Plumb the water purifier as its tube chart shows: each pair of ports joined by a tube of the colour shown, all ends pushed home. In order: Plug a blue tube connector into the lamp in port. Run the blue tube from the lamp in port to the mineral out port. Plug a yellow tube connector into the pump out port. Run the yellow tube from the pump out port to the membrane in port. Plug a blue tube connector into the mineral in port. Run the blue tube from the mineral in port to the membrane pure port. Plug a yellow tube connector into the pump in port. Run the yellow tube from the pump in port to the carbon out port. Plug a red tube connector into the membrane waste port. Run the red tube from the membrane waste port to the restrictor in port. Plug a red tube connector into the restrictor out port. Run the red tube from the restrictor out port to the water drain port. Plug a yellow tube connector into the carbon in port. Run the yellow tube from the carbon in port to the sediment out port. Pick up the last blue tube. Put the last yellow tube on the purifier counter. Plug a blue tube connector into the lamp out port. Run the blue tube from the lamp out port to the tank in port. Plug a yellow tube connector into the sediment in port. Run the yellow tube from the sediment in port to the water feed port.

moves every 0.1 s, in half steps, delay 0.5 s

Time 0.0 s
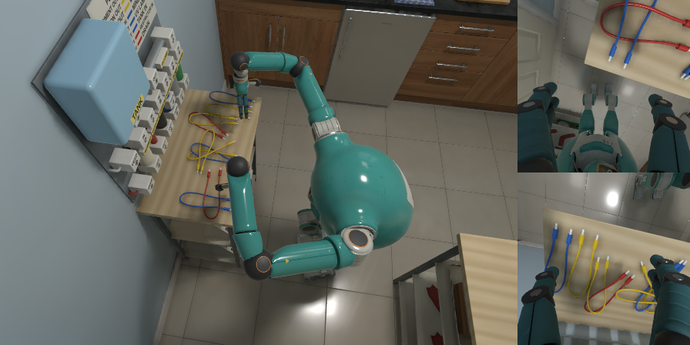C561 R478784493500600500512500401126t500425646i512574647m488574647e539759521 L480784377500600500488500599126t500575645i512426647m488426647e497747308

hold
R500494500 L500494500
R500482500e502484499 L500482500e503488501
R502466499501500502500e502470499 L502466499501500502500e503474503
R502454499e504456501 L503452501e508462504
R502446499499500503500e508442499 L503444501499500503500e511450507
R500446500e512434498 L500446500e513448506
R503454501e512436498 L500454500e513452502
R500458500e514434497 L500460500e515454501
R499458498e520422495 L502460499e518452502
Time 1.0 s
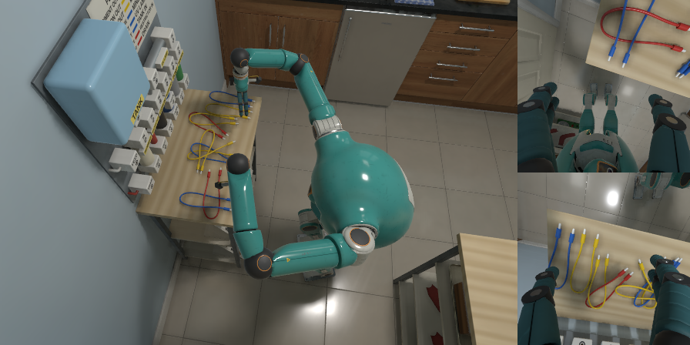C561 R479777493499600500512500401126t500425646i512574647m488574647e539752521 L481776377499600500488500599126t500575645i512426647m488426647e498742308

R501460497501498502500e527406493 L502460499501500502500e520452502
R504456501e546366480 L500456500e523450505
R501448502499500503500e556322455 L500456500e525448506
R499456503e539346448 L502464499e528452507
R498476501499502498500e513396457 L500476500499500498500e529460509
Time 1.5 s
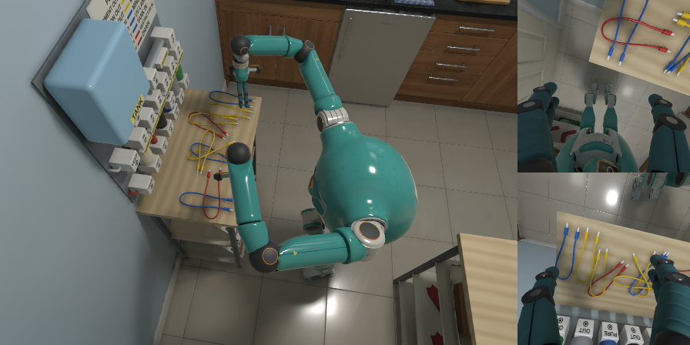C561 R479763493498600500512500401126t500425646i512574647m488574647e544733520 L481763377498600499488500599126t500575645i512426647m488426647e502728310

R494492500501500496500e499424462 L494486502501500497500e531466510
R494506500501500496500 L494502500501500496500
R495510498 L497510497
hold
hold
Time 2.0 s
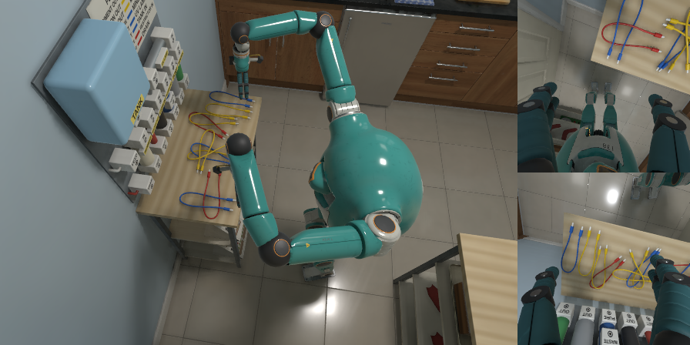C561 R479752494498600500512500401126t500425646i512574647m488574647e553695510 L481752377498600500488500599126t500575645i512426647m488426647e510714311

R503494501
hold
L500498500
hold
hold
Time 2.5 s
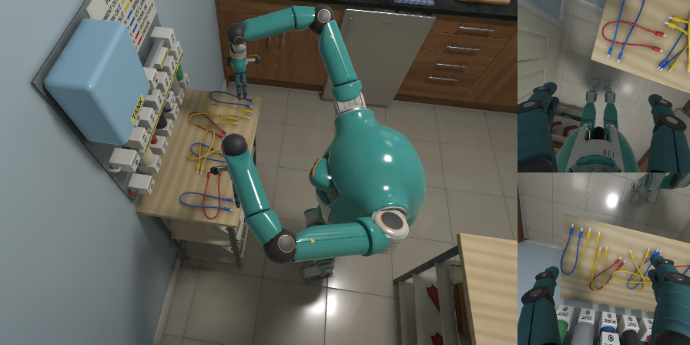C561 R478753493500600500512500401126t500425646i512574647m488574647e551690506 L480753377500600500488500599126t500575645i512426647m488426647e512713312

hold
hold
hold
B502498498
B506493494
B512487489
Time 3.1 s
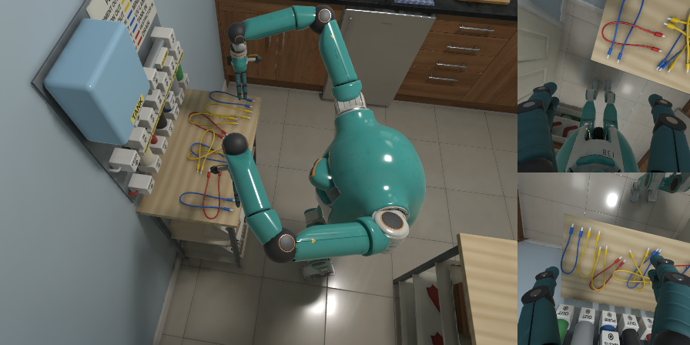C561 R478753493500600500512500401126t500425646i512574647m488574647e552690506 L480753377500600500488500599126t500575645i512426647m488426647e512713312

B517482484
B522477480
B526472476
B529468473
B530466471
B531465470
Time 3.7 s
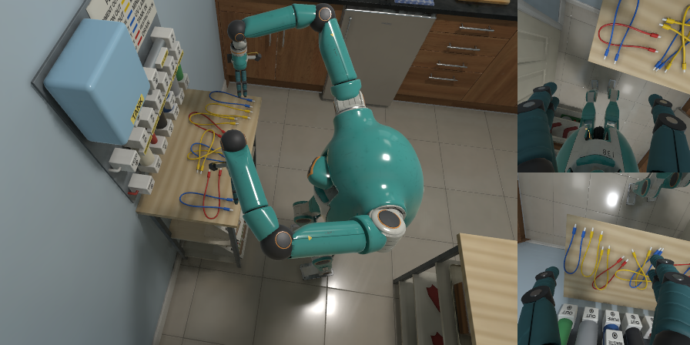C561 R477752499500600500510500400126t500425646i512574647m488574647e550690512 L477753383500600500490500599126t500575645i512426647m488426647e504713319

B532464469
B531465470
B530467472
B527470474
B524474477
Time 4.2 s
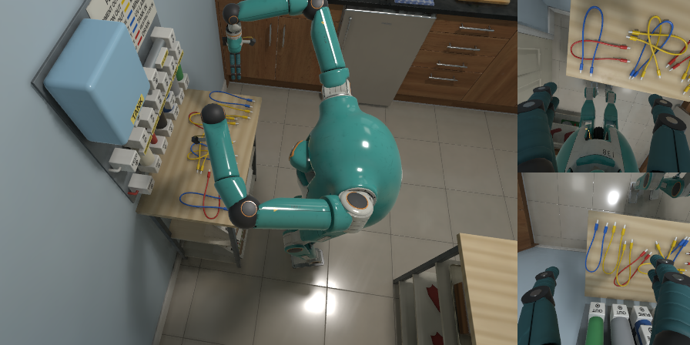C561 R472753526500600500500500400126t500425646i512574647m488574647e546690531 L459753410500600500500500600126t500575645i512426647m488426647e480713344

B520479481
B515484486
B509489491
B504495496
hold
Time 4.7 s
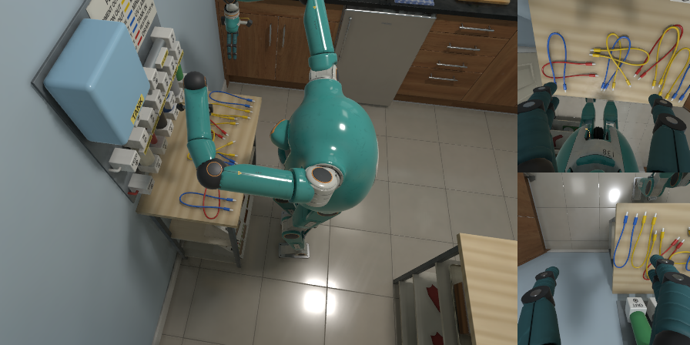C561 R469753554500600500489500401126t500425646i512574647m488574647e544690551 L444753441500600500511500599126t500575645i512426647m488426647e458713372

hold
hold
hold
L499500503
hold
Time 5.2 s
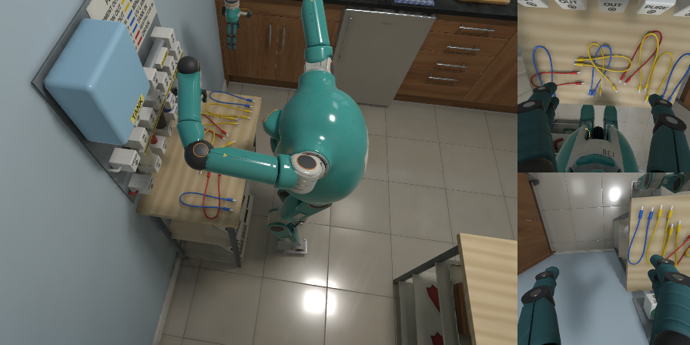C561 R469753565500600500485500401126t500425646i512574647m488574647e544690557 L440753452500600500515500599126t500575645i512426647m488426647e453713381

hold
hold
hold
hold
hold
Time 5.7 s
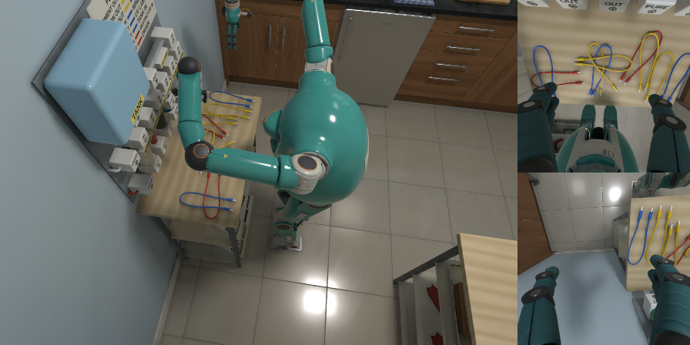C561 R469753564500600500485500401126t500425646i512574647m488574647e544690557 L440753452500600500515500599126t500575645i512426647m488426647e453713381

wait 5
R501504497500506500500
R502508495501512502500t500501500i500499500m500499500
R502510493501520504500t500505502i500497501m500497501
R503512490501526504500t500503500i500497500m500497500
R506516487501530504500t500505502i500496502m500496502
R505520485501534504500t500513503i500490503m500490503
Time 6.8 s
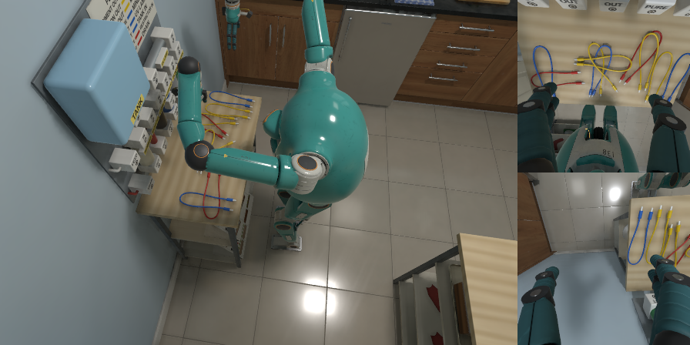C561 R469753564500600500484500401126t500425646i512574647m488574647e544690557 L440753452500600500515500599126t500575645i512426647m488426647e453713381

R505520485501534504500t500502500i500499500m500499500
R504518486501534504500t500505501i500496501m500496501
R506518487501536504500t500495497i500504497m500504497
R506518487501536504500t500499498i500500498m500500498
R505520485503534503500t500500498
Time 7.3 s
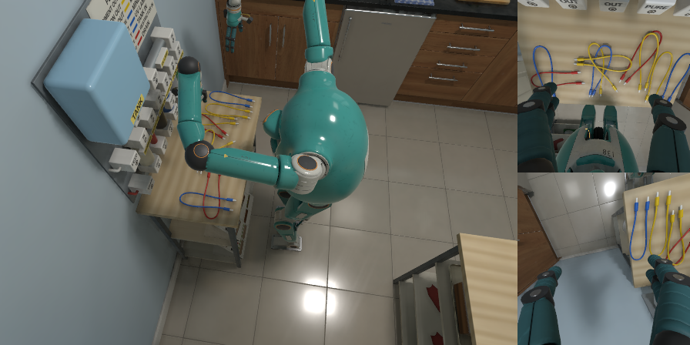C561 R470756562497600502462501407123t500430647i512570648m488570648e547691558 L440753452500600500515500599126t500575645i512426647m488426647e453713381

R505520485503534503500t500503499i500497499m500497499
R505518485504536505500t500504500i500496500m500496500e500486489
R505518485504536505500t500504500i500496500m500496500
R505518485503534503500i500495500m500495500
R504518486503534501500
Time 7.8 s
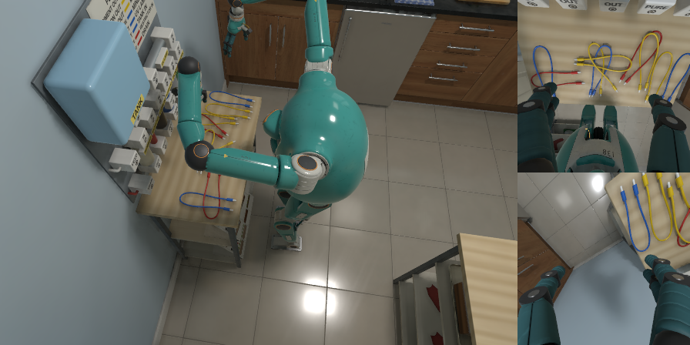C561 R472762558495600505433500425117t500433646i512567647m488567647e548691559 L440753452500600500515500599126t500575645i512426647m488426647e453713381

R504520486503536501500t500501500i500495500m500495500
R505520485505536502500t500502500i500495500m500495500e487488488
R505520485505534502500e488498496
R504520486504534501500t500503500i500496500m500496500e485502499
R503520484504536501500t500503499i500497500m500497500e482502498
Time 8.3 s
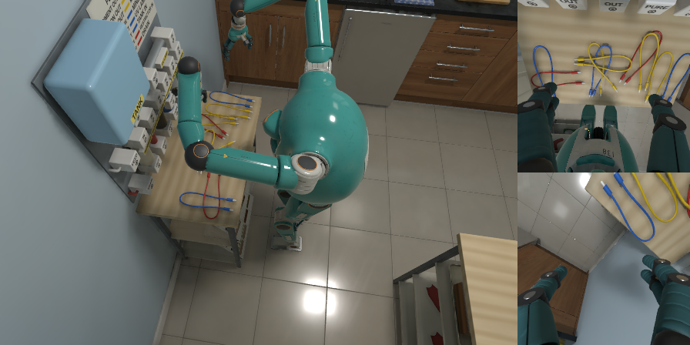C561 R473767554494599511413500452106t500438646i512561647m488561647e547687555 L440753452500600500515500599126t500575645i512426647m488426647e453713381

R503518484504536501500i500496500m500496500e482502498
R505518483504534501500t500503500e480504498
R505518485504534501500t500504500i500495500m500495500e480502498
R504520488504536501500t500504500e478504497
R504520488504536501500t500504500i500496500m500496500e477504495
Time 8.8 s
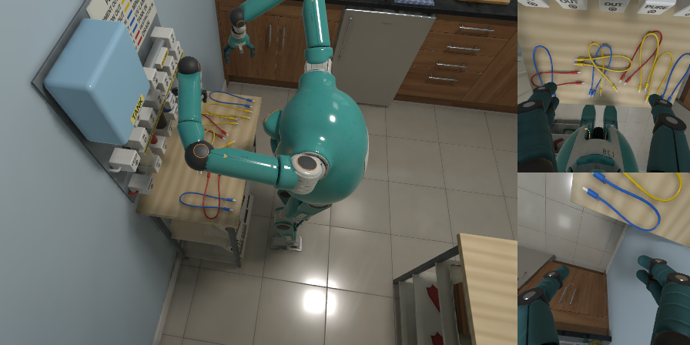C561 R474773550498599517401500484097t500441646i512555647m488555647e542685553 L440753452500600500515500599126t500575645i512426647m488426647e453713381

R504522486504534499500t500503500i500497500m500497500e473508497
R501516485504534499500t500503500i500496500m500496500e478508497
R505518485504536499500t500504500e475508494
R506522487504536499500t500504500i500496500m500496500e474514499
R501514485504534501500t500504500i500497500m500497500e480508498
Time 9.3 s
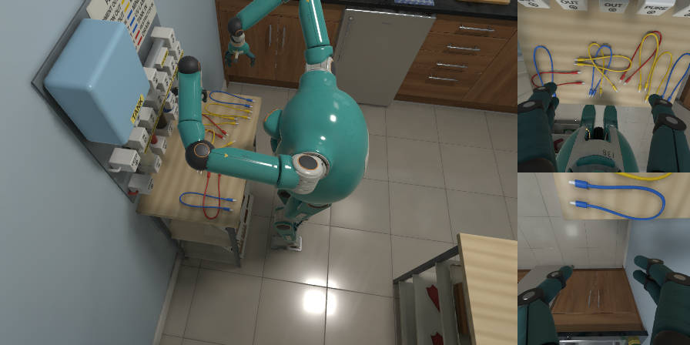C561 R475778546504598521402500518086t500446645i512550647m488550647e536686552 L440753452500600500515500599126t500575645i512426647m488426647e453713381

R504520486503534497500t500504500i500496500m500496500e473510497
R506522487503536497500e474516499
R504520488503536497500t500503500i500495500m500495500e477518502
R504520486503534497500t500503500e478518504
R502516487503534497500t500505500i500495500m500495500e481516500 Le502498499
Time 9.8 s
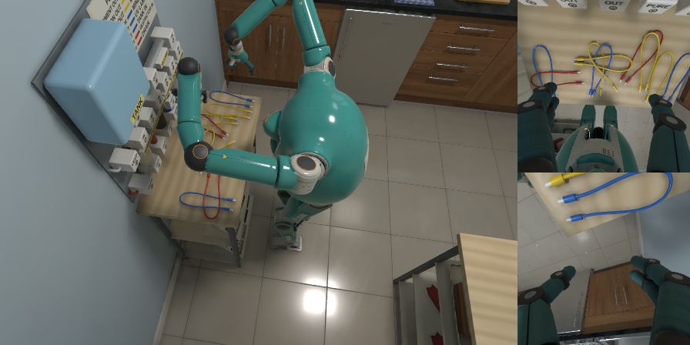C561 R476783542512597522413500549077t500451645i512545647m488545647e529689551 L440752452500600500515500599126t500575645i512426647m488426647e453713381

R504518488503536497500t500505500
R506520487503536497500t500505500i500496500m500496500
R504522488503534497500t500505500e482516498
R504520486501534496500t500505500i500496500m500496500e487524507
R504520488501536496500t500514497i500489498m500489498
